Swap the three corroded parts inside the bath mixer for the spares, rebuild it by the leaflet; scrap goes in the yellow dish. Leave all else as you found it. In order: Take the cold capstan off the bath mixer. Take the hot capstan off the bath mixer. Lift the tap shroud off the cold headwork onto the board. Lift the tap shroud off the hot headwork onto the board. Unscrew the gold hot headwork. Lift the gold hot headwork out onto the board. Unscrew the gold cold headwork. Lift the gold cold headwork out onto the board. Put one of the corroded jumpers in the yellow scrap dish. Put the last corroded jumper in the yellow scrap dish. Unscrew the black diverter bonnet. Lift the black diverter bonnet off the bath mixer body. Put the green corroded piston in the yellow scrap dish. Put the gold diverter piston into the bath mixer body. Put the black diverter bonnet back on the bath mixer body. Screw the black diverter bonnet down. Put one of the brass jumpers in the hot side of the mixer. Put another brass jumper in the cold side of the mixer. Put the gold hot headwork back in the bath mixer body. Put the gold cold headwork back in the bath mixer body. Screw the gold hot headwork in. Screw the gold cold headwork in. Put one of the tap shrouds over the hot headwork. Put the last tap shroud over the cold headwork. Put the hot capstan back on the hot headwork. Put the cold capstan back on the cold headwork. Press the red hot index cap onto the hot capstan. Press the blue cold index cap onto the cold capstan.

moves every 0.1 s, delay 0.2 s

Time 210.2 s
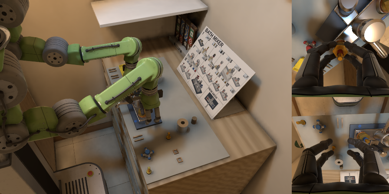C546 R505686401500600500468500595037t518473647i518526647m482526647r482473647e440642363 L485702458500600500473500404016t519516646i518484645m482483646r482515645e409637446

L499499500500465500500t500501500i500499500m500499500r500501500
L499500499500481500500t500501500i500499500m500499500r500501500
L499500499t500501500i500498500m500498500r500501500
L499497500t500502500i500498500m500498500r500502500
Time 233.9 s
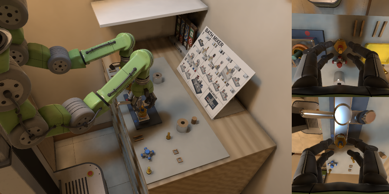C546 R497696422500600499593501536037t518473647i518526647m482527647r482473647e442654373 L477707481500600500467500594036t519526647i518474647m482474646r482526647e406649451

R499510499501500500500t500512500i500488500m500488500r500512500 L509474500t500495500i500505500r500495500
Rt500510497i500486496m500486496r500514496 L508485500i500504500m500504500r500496500
Rt500502500i500499500m500499500r500502500 L505493500t500493498i500511497m500510497r500489497
Rt500511496i500484494m500484494r500516494 L502498499t500499500i500502500m500501500r500498500
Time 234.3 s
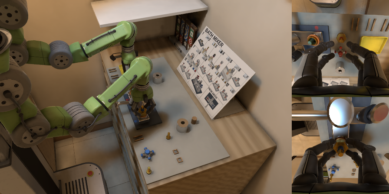C546 R497702423500600500594500534020t518483647i518518647m482519647r482482647e441656372 L481694481500600500467500594027t519521647i518478647m482478646r482522647e410644452

Rt500524489i500468484m500468484r500532484 Lt500495499i500507498m500506499r500493498
Rt500534480i500454469m500454469r500546469 Lt500502501i500496501m500497502r500504501
Rt500532481i500456470m500456470r500544470 Lt500502501
Rt500529484i500459474m500459474r500540474
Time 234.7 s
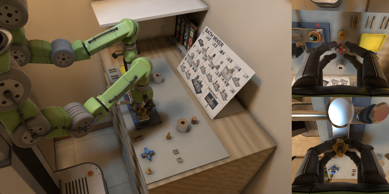C546 R497702422500600500594500534015t519485646i518516646m482517646r482484646e441656372 L482693481500600500467500594016t519517646i518485645m482483645r482516645e411644453

Rt499527485i500461476m500462476r500538476 Li500498501r500502501
Rt499526486i500463478m500463478r500537478
Rt499525487i500464479m500464479r500536479
Rt499524487m500465480r500535479
R499498500i500465480r500535480
Rr500534480
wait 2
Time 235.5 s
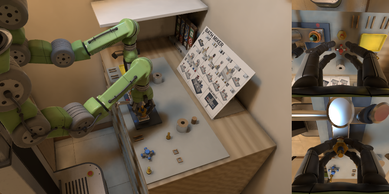C546 R497702422500600500594500535015t519485646i518516646m482516646r482484646e441656372 L482693481500600500467500594023t519519647i518480647m482480647r482520647e411644453

R499498499500488500500
R499498499500474500500
R499498500500459500500
R499498500500448500500
R499498499500443500500
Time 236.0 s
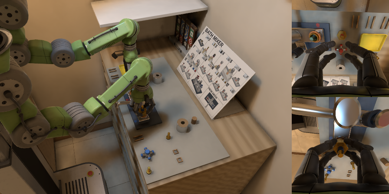C546 R497702422500600500582500557015t519485646i518516646m482516646r482484646e441655372 L482693481500600500467500594023t519519647i518480647m482480647r482520647e411644453

R499498500500441500500
R499498500500441500500
R499498500500441500500t499521489i501468483m501469483r501531483
R499498500500441500500t499517493i501474488m501475488r501525488
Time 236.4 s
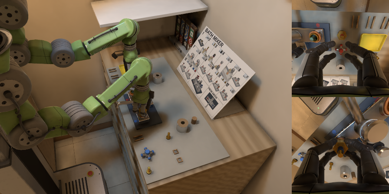C546 R497702422500600500512500599015t519485646i518516646m482516646r482484646e441653371 L482693481500600500467500594023t519519647i518480647m482480647r482520647e411644453

R499498500500441500500t499513494i501479491m501479491r501521491
R499498500500441500500t499511496i501482493m501483493r501518493
R499498500500441500500t499510496i501485494m501486494r501516494
R499498500500441500500t499509496i501486494m501487495r501514494
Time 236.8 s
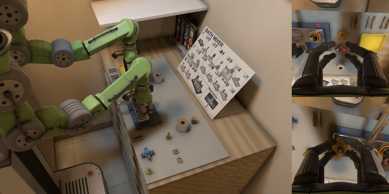C546 R497702422500600500432500573016t519484646i518516646m482516646r482484646e440650371 L482693481500600500467500594023t519519647i518480647m482480647r482520647e411644453

R499498500500441500500t499508497i501488495m501489496r501513495
R499498500500442500500i501489496m501490496r501512495
R498498500500441500500i501488495m501489496r501512495e500489500
R498498500500442500500i501487495m501488496r501513495 Le501502501
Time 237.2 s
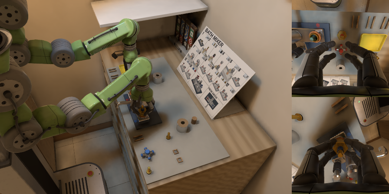C546 R498702422500600500400500496017t518484646i518517646m482517646r482483646e440647371 L482693481500600500467500594023t519519647i518480647m482480647r482520647e411644453

R498499500500441500500t500509497i501487495m501487496r501514495
R498498500501441500500
R498498500500442500500
R498499500500441500500i501487495m501488495r501513495
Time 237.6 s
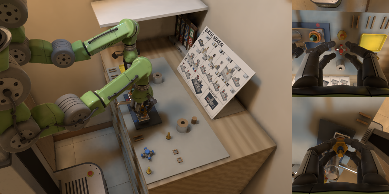C546 R498702422500600500439500421017t519484646i518517646m482517646r482483646e440643371 L482693481500600500467500594023t519519647i518480647m482480647r482520647e411644453

R498499500500443500500t499506498i501491497m501492497r501509497
R498498499500453500500t500502499i500497499m500497499r500503499
R498499499500466500500t500499500i500501500m500501500r500499500
R499499499500482500500t500498500r500499500e501493501 Le501501501
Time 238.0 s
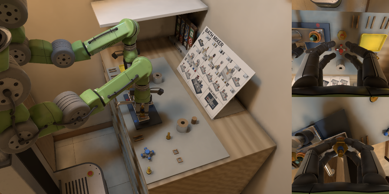C546 R498702423500600500517500401017t519484647i518518647m482517647r482483646e440640371 L482693481500600500467500594023t519519647i518480647m482480647r482520647e411644453

R499498499500494500500t500498500i500501500m500502500r500498500
R499497499t500497500i500501500m500502500r500498500
R499495499500502500500t500494500i500505500m500505500r500495500
R500493498500512500500t500492500i500508499m500507500r500493500
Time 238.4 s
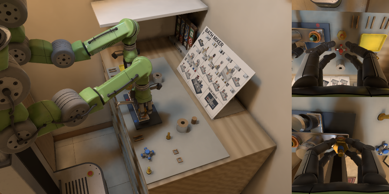C546 R497701423500600500540500408022t519482647i518520647m482519647r482481647e440638371 L482693481500600500467500594023t519519647i518480647m482480647r482520647e411644453

R500493497500525500500i500506500
R500495497500541500500t499497500i500503500
R499497497500553500500
R500498498500558500500
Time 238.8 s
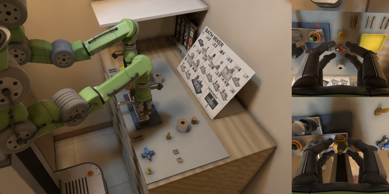C546 R498699422500600500515500401037t519474647i518527647m482526647r482474647e440639370 L482693481500600500467500594023t519519647i518480647m482480647r482520647e411644453

R499499499500559500500
R499499499500559500500
R499499499500559500500
R500499499500559500500
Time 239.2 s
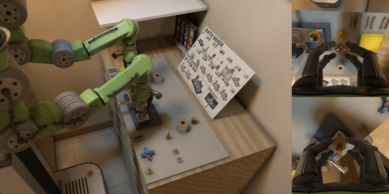C546 R498699422500600500436500424037t518474647i518527647m482526647r482473647e440643370 L482693481500600500467500594023t519519647i518480647m482480647r482520647e411644453

R499500499500559500500
R499500499500559500500
R499499500500559500500
R499499500500559500500
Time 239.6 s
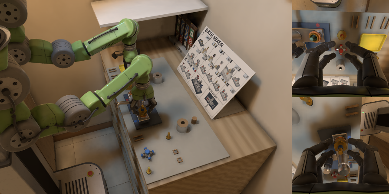C546 R498699421500600500401500511037t518474647i518527647m482526647r482473647e440647371 L482693481500600500467500594023t519519647i518480647m482480647r482520647e411644453

R499500499500559500500
R499500499500559500500
R499499499500559500500
R499499500500559500500
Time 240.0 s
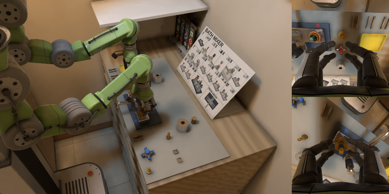C546 R498699422500600500436500577037t518474647i518527647m482526647r482473647e441651371 L482693481500600500467500594023t519519647i518480647m482480647r482520647e411644453

R499500499500559500500
R500499499500559500500
R499499499500559500500
R499499499500559500500
